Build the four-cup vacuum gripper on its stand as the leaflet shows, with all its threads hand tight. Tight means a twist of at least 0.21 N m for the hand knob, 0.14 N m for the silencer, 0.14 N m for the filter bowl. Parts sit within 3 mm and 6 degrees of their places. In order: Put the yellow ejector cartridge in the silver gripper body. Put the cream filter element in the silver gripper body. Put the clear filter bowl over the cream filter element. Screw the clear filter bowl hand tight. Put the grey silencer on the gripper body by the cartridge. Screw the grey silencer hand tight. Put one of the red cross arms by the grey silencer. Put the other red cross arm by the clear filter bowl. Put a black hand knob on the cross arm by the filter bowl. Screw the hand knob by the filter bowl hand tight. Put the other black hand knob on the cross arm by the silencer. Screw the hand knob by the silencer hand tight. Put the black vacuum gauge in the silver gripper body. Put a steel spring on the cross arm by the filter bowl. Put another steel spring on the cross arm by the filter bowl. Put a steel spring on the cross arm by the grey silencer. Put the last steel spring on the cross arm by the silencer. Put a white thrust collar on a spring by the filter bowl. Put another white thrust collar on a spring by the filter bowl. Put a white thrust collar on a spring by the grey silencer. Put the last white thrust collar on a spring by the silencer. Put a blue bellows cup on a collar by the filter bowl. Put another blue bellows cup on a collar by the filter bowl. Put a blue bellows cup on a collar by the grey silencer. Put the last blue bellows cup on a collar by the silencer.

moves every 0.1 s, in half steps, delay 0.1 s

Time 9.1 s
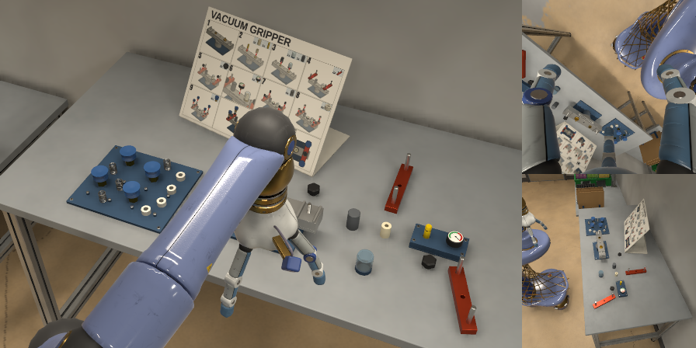C543 R502695408500600501401500510142t500418647i571541647m429541647e460655342

hold
R500494500
R500480500e500482500
R500464500e500464500
R500456500e500454500
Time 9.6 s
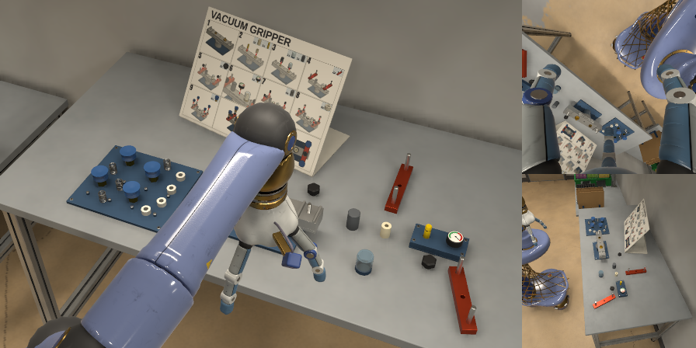C543 R502692408500600501401500510142t500418647i571541647m429541647e460654342

R500456500e500456500
R500464500e499460498
R500482500
hold
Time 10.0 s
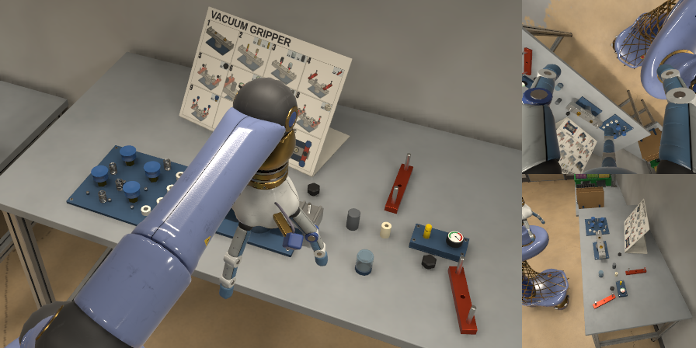C543 R502684408500600501401500510142t500418647i571541647m429541647e460644342

hold
hold
hold
B501498500
B506492500
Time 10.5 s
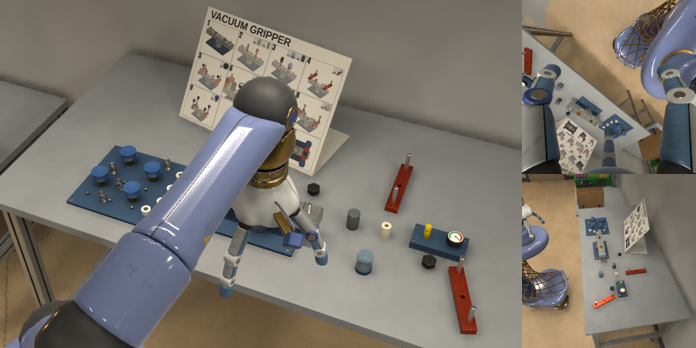C543 R502684408500600501401500510142t500418647i571541647m429541647e460644342

B513483500
B521473500
R503500503 B528464499
B533457499
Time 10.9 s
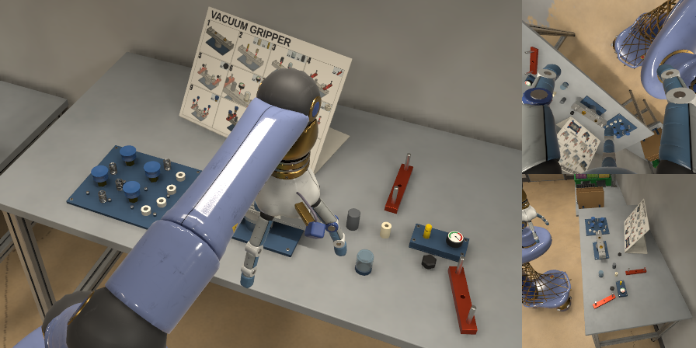C543 R511684414500600501401500510142t500418647i571541647m429541647e467644346

B537452499
B539449500
B539448500
B537450499
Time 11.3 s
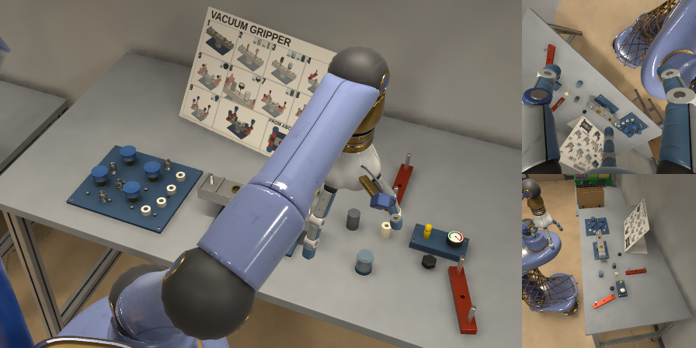C543 R534684427500600501401500510142t500418647i571541647m429541647e488644359

B535454499
B530461499
B524469500
B516479500
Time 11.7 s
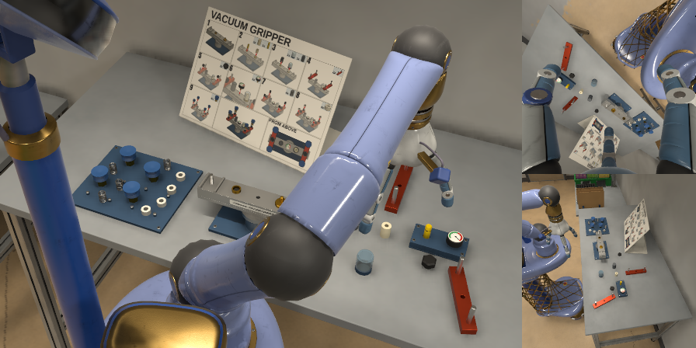C543 R554684438500600501401500511142t500418647i571541647m429541647e509644371

B508489500
hold
hold
hold
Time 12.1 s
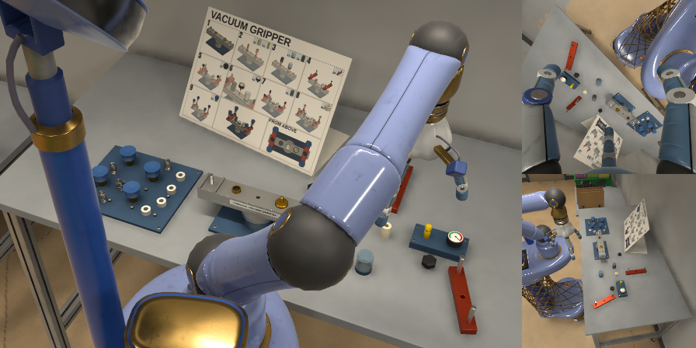C543 R558684441500600501401500511142t500418647i571541647m429541647e515644374

hold
hold
hold
hold
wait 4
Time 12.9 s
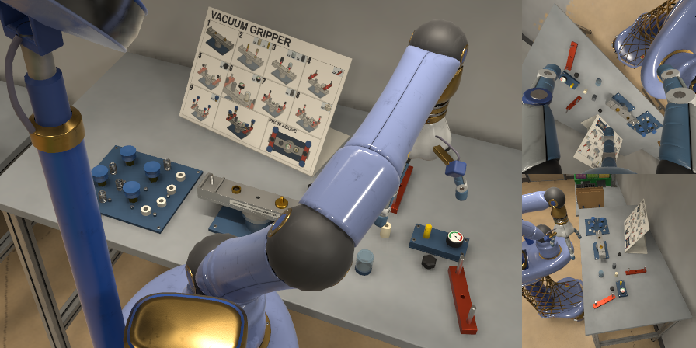C543 R558684441500600501401500511142t500418647i571541647m429541647e515644374

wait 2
R504504505t500501501i498499501m502499501
R505510511t500507502i492495503m508495503
R510520520t500504500i497499500m503499500
R516530531t500510503i487493504m513493504
R523542543t500498498i503502498m497502498
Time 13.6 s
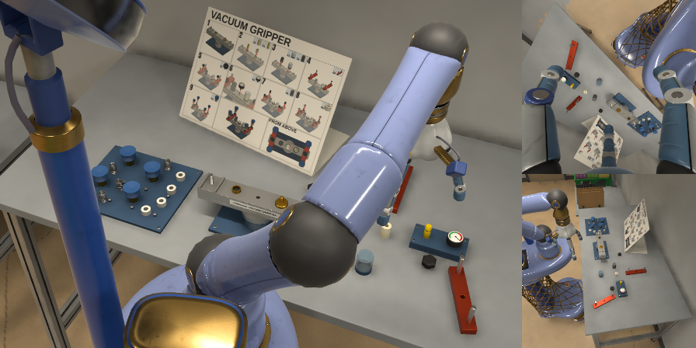C543 R559686443500600500401500511136t500423648i566538649m434538649e516643376

R530550551t500503498i499499498m501499498
R536556558t500506498i497498497m503498497
R538558564t500510499i493496498m507496498
R539560568t500510500i491495499m509495499
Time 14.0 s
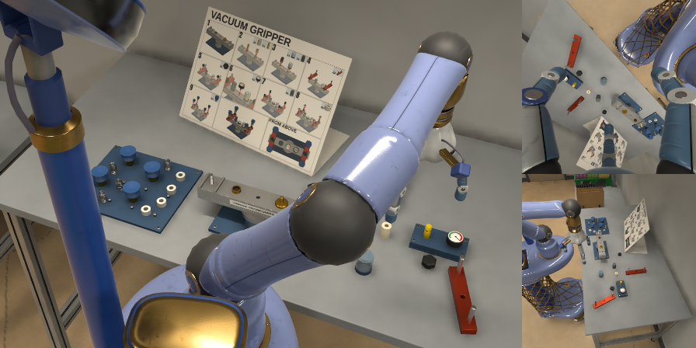C543 R565696453500600500401500511128t500427647i563536647m437536647e523642383

R537558568t500508500i491494500m509494500
R540558569t500506500i490494500m510494500
R540558569t500505500i494497500m506497500
R539560568t500506500i492496500m508496500
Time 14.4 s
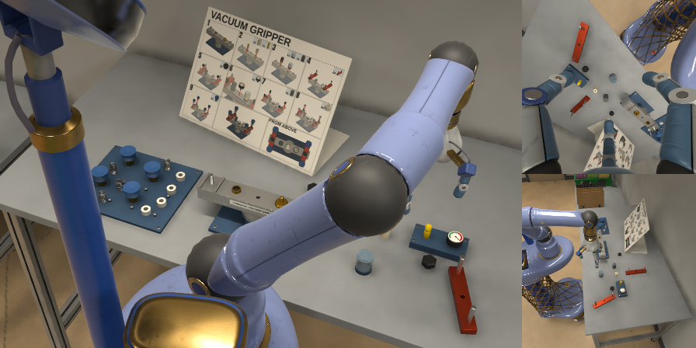C543 R573709467499600500401499510104t500439647i552529647m448529647e534644396

R537560566t500507500i494497500m506497500
R537562568t500508500i490494500m510494500
R538564570t500508500i490494500m510494500
R539564568t500508500i490494500m510494500
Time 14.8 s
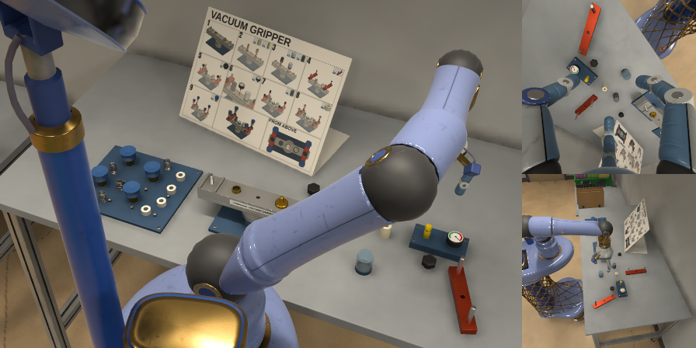C543 R581722481499600500401499510086t500446647i543525647m457525647e547651408

R538564564t500508500i490494500m510494500
R537568560t500511500i495497500m504497500
R534570557t500512500i496497500m504497500
R528574546t500503499i495497499m505497499
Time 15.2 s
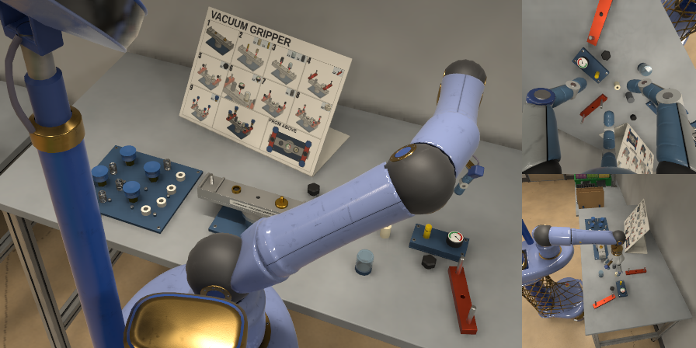C543 R589736495499600500401499510062t500457647i532519647m468519647e557661421

R521576533t500513496i480488493m521489493
R513566521t500504500i498499500m502499500
R506550513t500512498i489494497m510494497
R502534506t500498502i508505503m491505503
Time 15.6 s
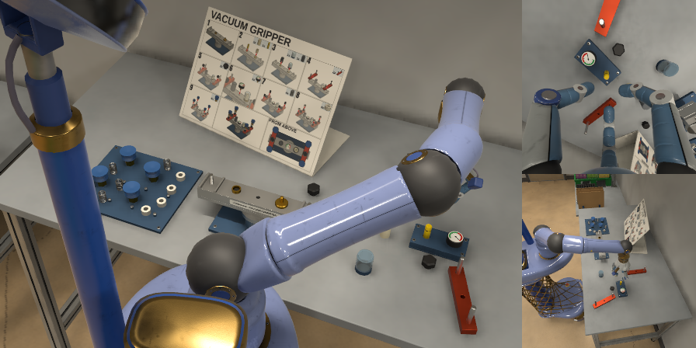C543 R593751502500600500401500510035t500469645i520511643m480512643e562671429

R501520504i506504502
R501510502
Rm497502501
hold
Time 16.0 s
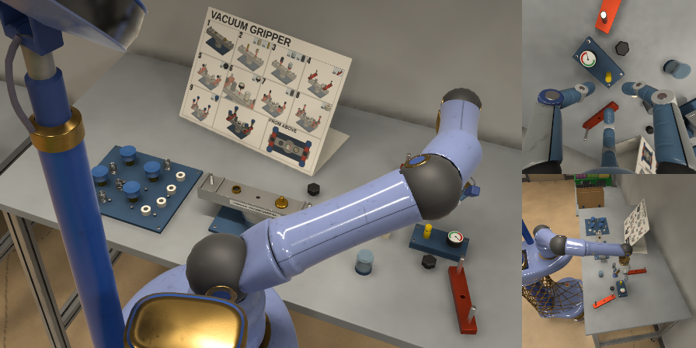C543 R594756504500600500401500511047t500468646i527516646m472516646e563674430

hold
R500502500m501500500
R500508500t500503500i498498500m502499500
R500516500500498500500t500503499i496497499m504498499
R499524502t500511497i487492495m513492495
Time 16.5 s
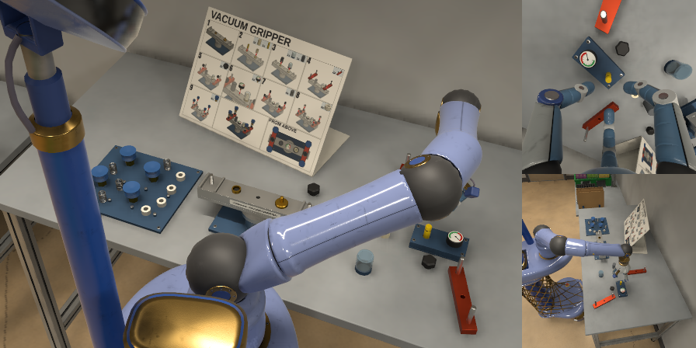C543 R594757503500600501401500511048t500468647i528516647m472516647e563674430

R499536502t500504500i497498500m503498500
R501542502t500502501i498499501m502499501
R501544502t500501502i500500503m500500503
R500544500t500503499i496498499m504498499
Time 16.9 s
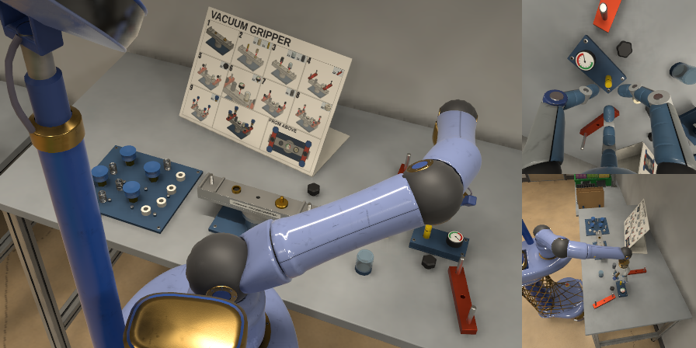C543 R594764504500600501400500510034t500474646i521512646m478513645e565678431

R500538500t500514495i483491492m517490492
R500532500t500502499i497498499m503498499
R499520498t500507498i491495496m509495496
R499512498t500494503i508505504m492505504
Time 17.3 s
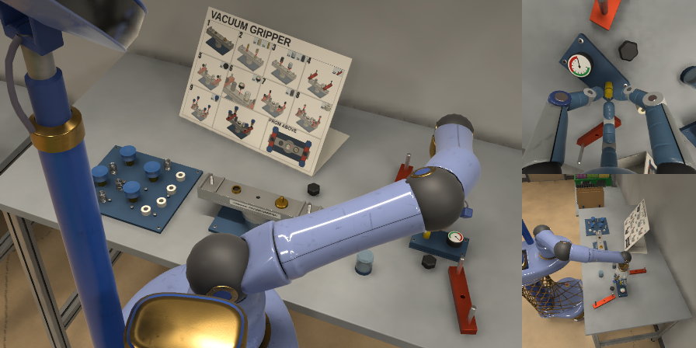C543 R594772504500600500400500510013t500483643i512507642m488507642e566682432

R500506500
hold
Ri504502502m496502502
hold
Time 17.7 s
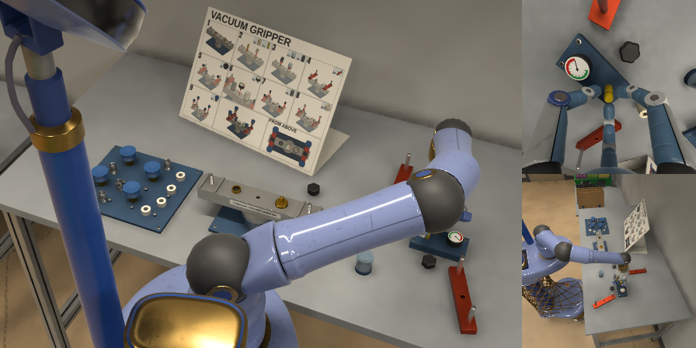C543 R594774504500600501400500510027t500478646i518511646m482511646e566683432

Rt500502500i499499500m501499500
Rt500505500i496497500m504497500
hold
Rt500505500i496498500m504498500
Rt500505500i496498500m504498500
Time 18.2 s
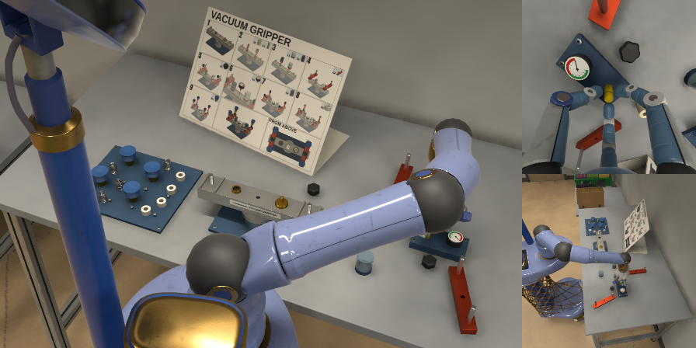C543 R594774504500600501400500510022t500481646i517509647m483510647e566683432

Rt500505500i496498500m504498500
Rt500505500i496498500m504498500
Rt500505500i495497500m505497500
Rt500505500i495497500m505497500
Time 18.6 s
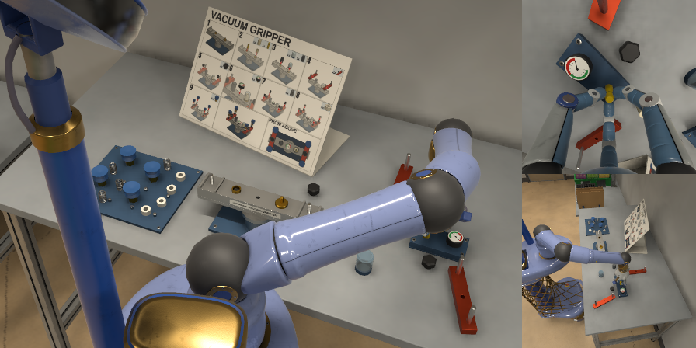C543 R594774504500600501400500510012t500487647i513507647m487508647e566683432

Rt500505497i493496496m507496496
Rt500514491i481489486m519489486
Rt500523484i471483475m529483475
Rt500524483i470483474m530483474
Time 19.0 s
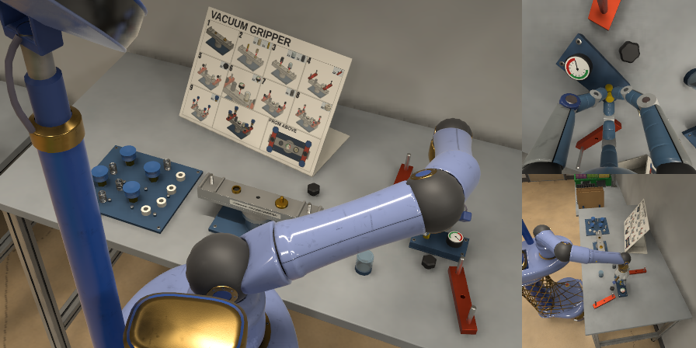C543 R594774504500600501400500510008t500489646i511506647m489506647e566683431

Rt500523485m529483476
Ri470484476
hold
hold
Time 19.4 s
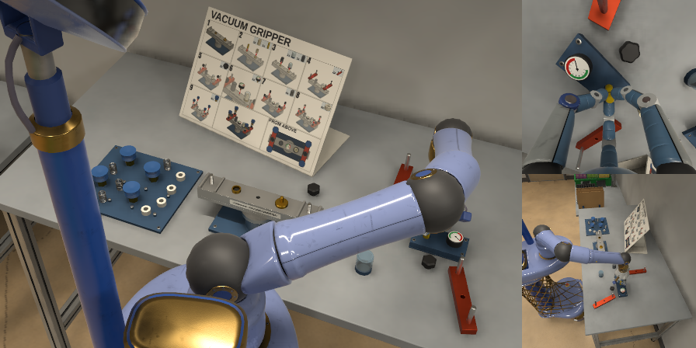C543 R594774504500600501400500510006t500490645i511506646m489506646e566683432

R500496500
R500490500
R500484500
R500480500
R500476500
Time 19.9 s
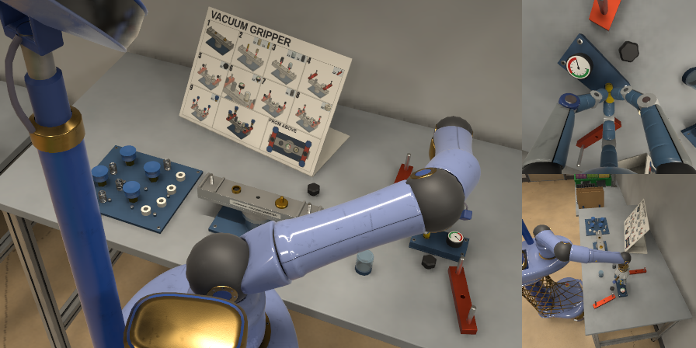C543 R594772504500600501400500510006t500490645i511506646m489506646e566682431

R500476500
R500482500
R500488500
hold
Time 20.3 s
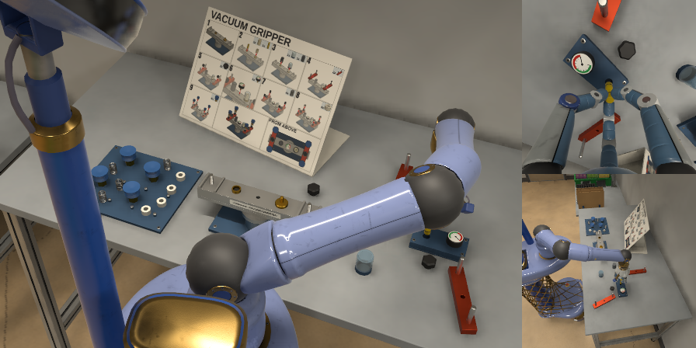C543 R594768504500600501400500510006t500490645i511506646m489506646e565680431

hold
hold
R500492500
R500484500
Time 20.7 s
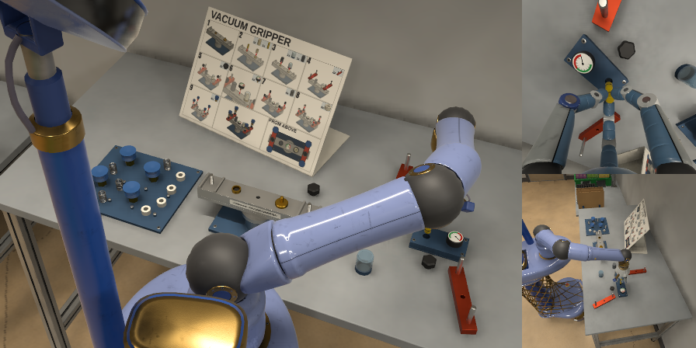C543 R594767504500600501400500510006t500490645i511506646m489506646e565679431

R500470500
R498456501
R489442503
R475434506500502500500
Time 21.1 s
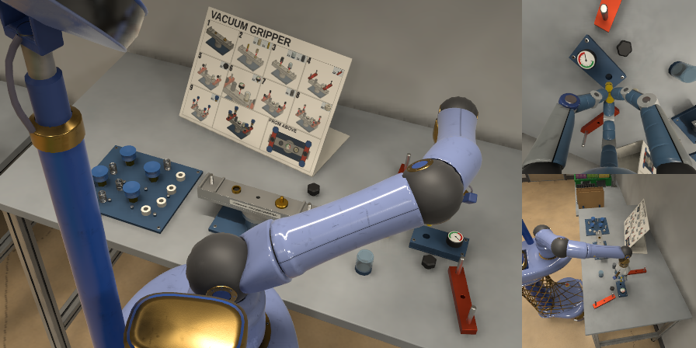C543 R593759504500600501400500510006t500490645i511506646m489506646e564677430

R450438509500508500500
R430452511501516502500
R416466511499520502500
R409476511499520502500e470452503
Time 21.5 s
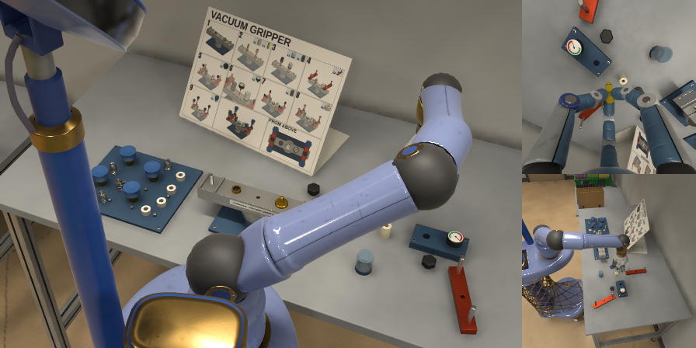C543 R582748506501600501402500518006t500490645i511506646m489506646e560668429

R407478511500520500500
R408478513500522500500
R408480513499522502500
R408484515499520502500t500522486i470485475m530484476
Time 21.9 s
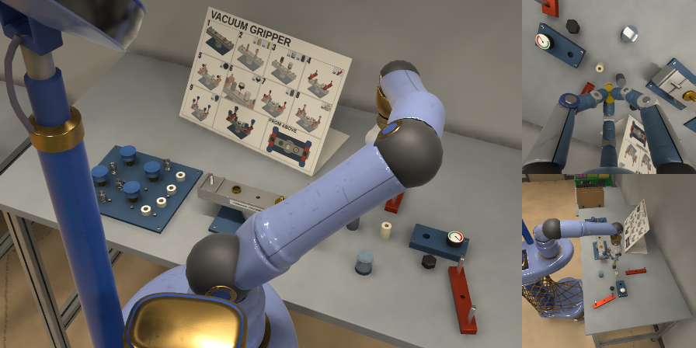C543 R563743509501600501405501533006t500490645i511506646m489506646e553657430

R404486514501520502500
R404488514501520502500
R405492516501520502500
R405496518501520502500
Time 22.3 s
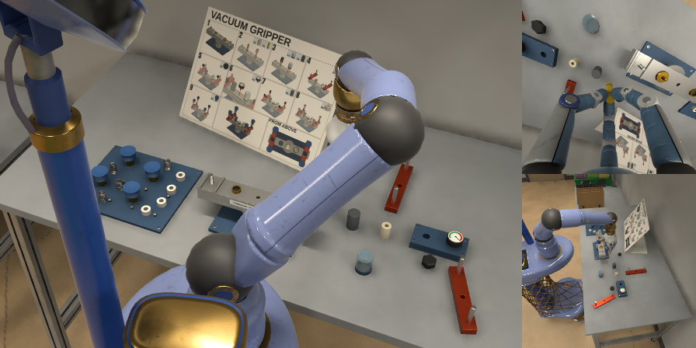C543 R543740512501600501411501546006t500490645i511506646m489506646e546650433

R405498516499520502500
R407500516499520502500
R407500516501520502500e460478533
R404500514501520502500
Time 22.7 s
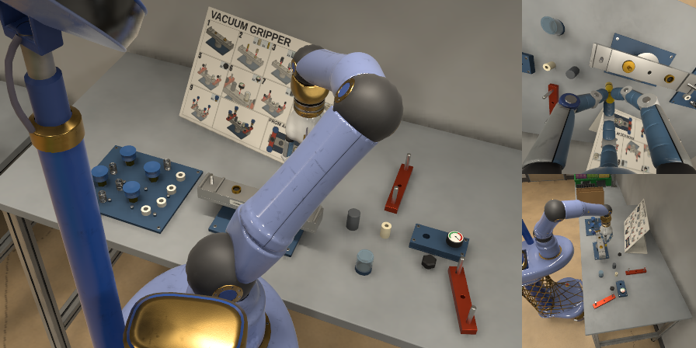C543 R523740515501600500419501559006t500490645i511506646m489506646e539646440

R404500514501520502500
R405502518501520502500
R411506516500514500500
R420512512500508500500
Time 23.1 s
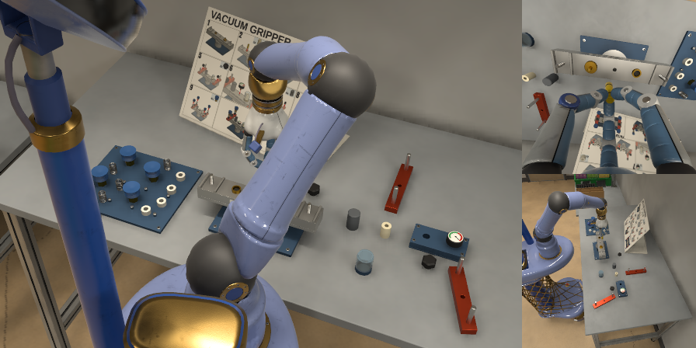C543 R503741519501600500429500570006t500490645i511506646m489506646e530642448

R438518508
R454524508
R472522504
R484514501
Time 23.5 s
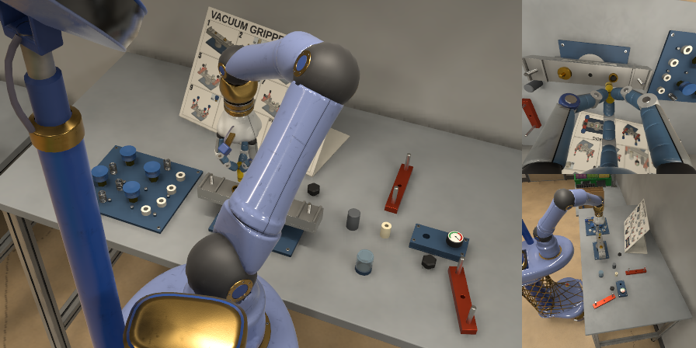C543 R491745521501600500430501572006t500490645i511506646m489506646e525643456

R494506500
hold
hold
R500498500
hold
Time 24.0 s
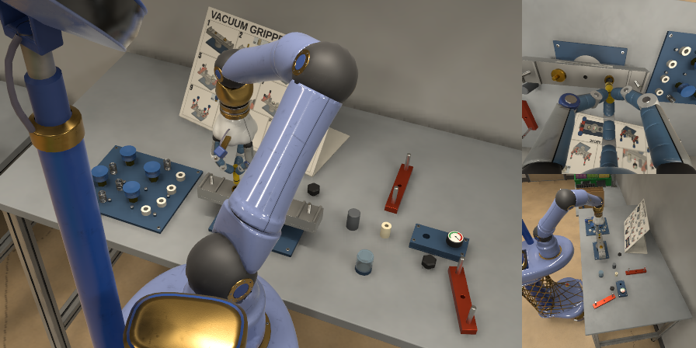C543 R490746521501600500430500572006t500490645i511506646m489506646e525644458

hold
R499508498501500502500
R499516498503500503500
R501518498503500503500
R501516498503500503500
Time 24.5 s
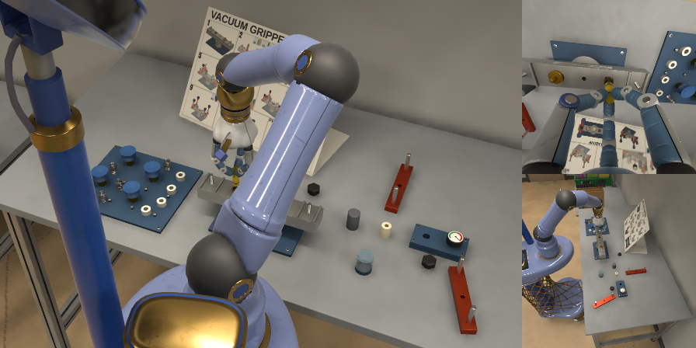C543 R489748520499600502430498572006t500490645i511506646m489506646e526644458

R501510498
Ri469485475
hold
R500500500
hold
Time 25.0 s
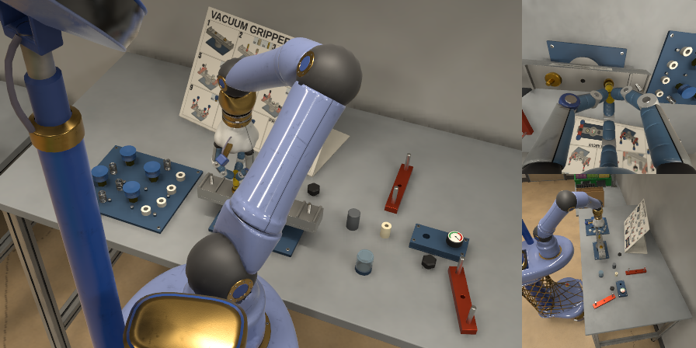C543 R490750520498600503430497572006t500490645i510506646m489506646e527645458

hold
R500502500
R500504500
R502506499
R502506499
R502506499
